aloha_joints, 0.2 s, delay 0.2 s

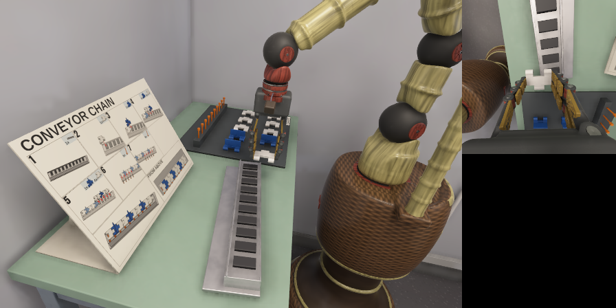R joints -32 -8 28 106 -1 54 115, 410 230 103, 1 -2 -100, 99 13 0, 57. Torso joints 107. Camera 310 915 485, 24 -83 -51, -95 -32 6
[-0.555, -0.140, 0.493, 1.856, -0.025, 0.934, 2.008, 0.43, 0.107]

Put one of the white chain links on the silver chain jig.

[-0.762, -0.005, 0.463, 1.705, -0.003, 0.978, 2.161, 0.34, 0.107]
